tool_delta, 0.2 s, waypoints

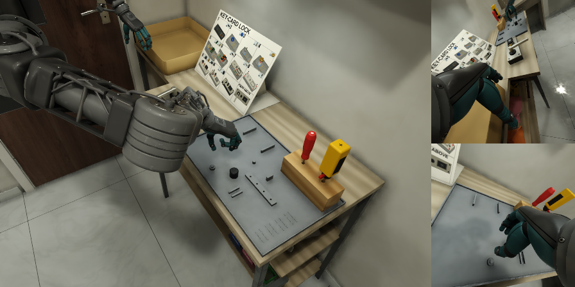R 19 695 678, -2 100 0, 99 2 14, 40, tips 15 19 125, 24 75 125, 6 75 126, -10 40 66. L -362 634 1264, 0 100 0, -84 0 54, 96, tips 15 12 123, 21 -106 124, 4 -106 125, -13 -107 122. Base. Camera 783, 0 71 71, 100 1 0

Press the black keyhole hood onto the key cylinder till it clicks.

R459516512500500488501t500500500i500500500m500500500r500500499 L500500500t500500500 B500500500
